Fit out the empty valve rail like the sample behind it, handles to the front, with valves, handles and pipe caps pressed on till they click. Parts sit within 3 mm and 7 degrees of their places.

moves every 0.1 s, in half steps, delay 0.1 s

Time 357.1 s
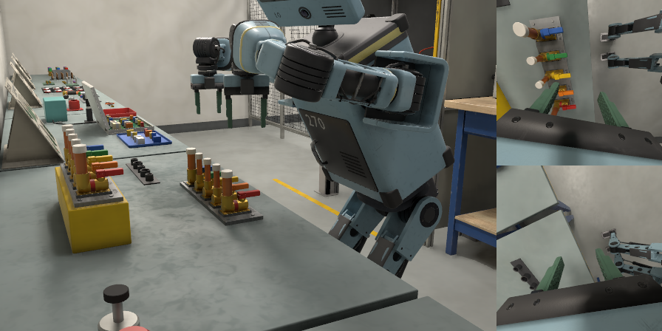C515 R464568679500600500597500525060e507534740 L498560565500600500600500503076e526521495

L525494490500536500500
L523494489500538498500
L523496489500538498504e515492487
L523498491500536500500
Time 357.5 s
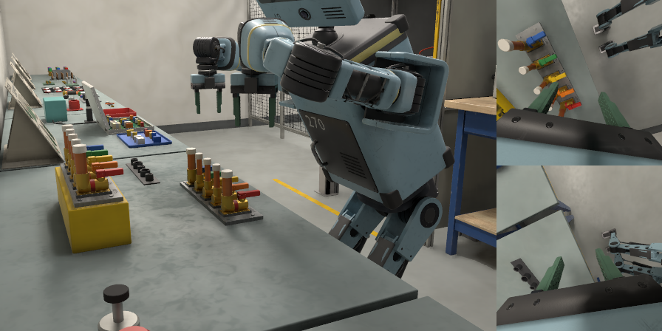C515 R464568680500600500597500525060e507534740 L503559562500600500597500475080e529521492

L520496493500536500500
L518494492500538500500
L516496492498538500504e513488491
L514498493498536500500
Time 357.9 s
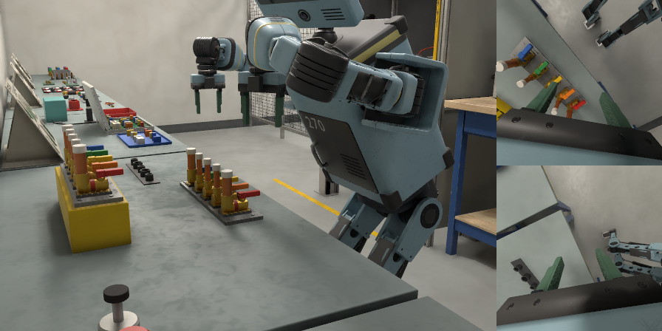C515 R464568680500600500597500525060e506534740 L508558560500600500586500449084e531521489

L512498495500536500500
L511500497500536498500
L509498496500532498504e508494494
Re498504500 L507498496500526500500
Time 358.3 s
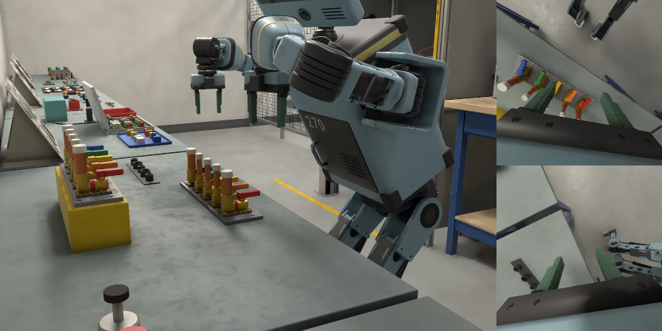C515 R464568679500600500597500525060e507534740 L510558559500600500571500430084e533520488

L505498497500520500500e505498495
L504500499500514500500
L502498499500508500500
L502502499500504500500
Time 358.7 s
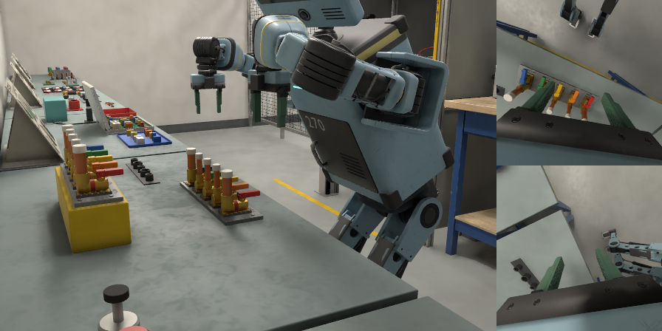C515 R464568680500600500597500525060e506534740 L511558559500600500558500419088e534519487

L500500500500502500505
hold
L500500500500500500497
hold
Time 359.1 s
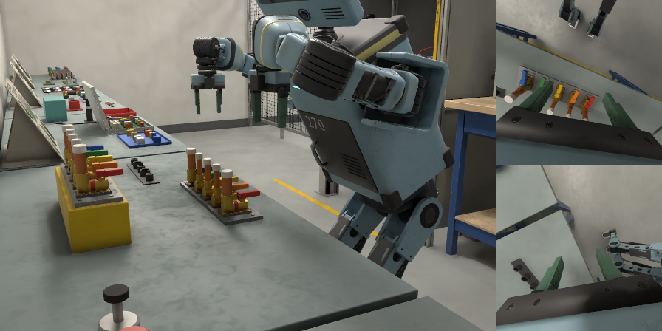C515 R464568680500600500597500525060e506534740 L511558559500600500557500418091e534520487

hold
hold
hold
hold
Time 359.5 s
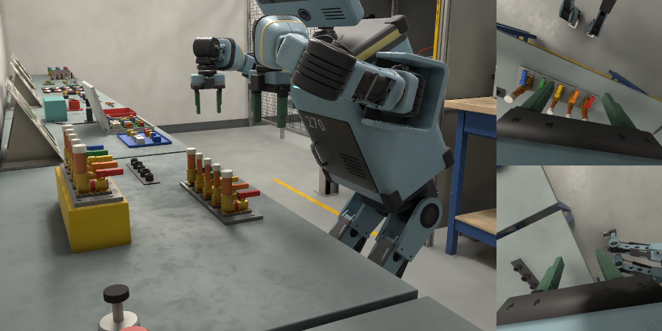C515 R464568679500600500597500525060e506534740 L511558558500600500557500418090e534520487

hold
hold
hold
hold
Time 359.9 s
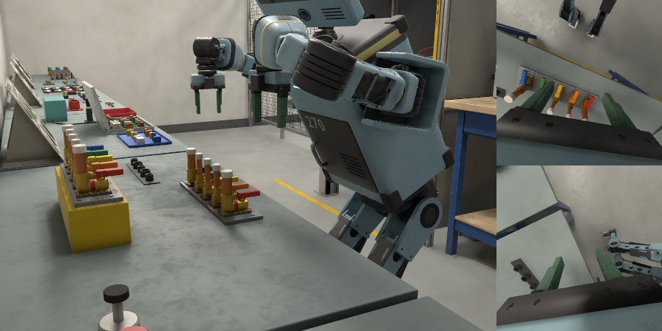C515 R464568679500600500597500525060e506534740 L511558558500600500557500418090e534520487

done
